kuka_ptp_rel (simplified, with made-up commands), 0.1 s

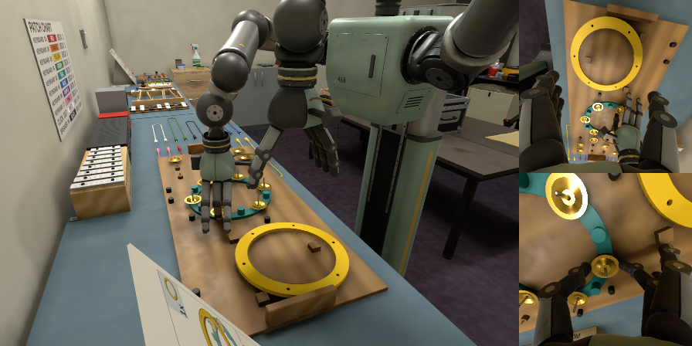R joints 102 -13 -118 58 -68 26 98, 588 98 857, 2 3 -100, 42 90 3, 41, tips 0 -31 145, 23 82 144, 0 28 147, -23 80 144. L joints 136 43 -128 107 -76 29 -33, 510 281 1013, 0 0 -100, 100 0 0, 126, tips 0 76 145, 23 -74 147, 0 -74 147, -23 -74 147. Torso joints 662. Base. Camera 769 685 1239, -39 -81 -43, -90 44 0

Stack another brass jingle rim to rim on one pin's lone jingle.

R: GRIP(48.1)
R: SET_thumb({thumb_x 0.0, thumb_y -2.8, thumb_z 0.0})
R: SET_index({index_x 0.0, index_y 3.7, index_z -2.1})
R: SET_middle({middle_x 0.0, middle_y 3.6, middle_z -0.1})
R: SET_ring({ring_x 0.0, ring_y 2.6, ring_z -2.0})
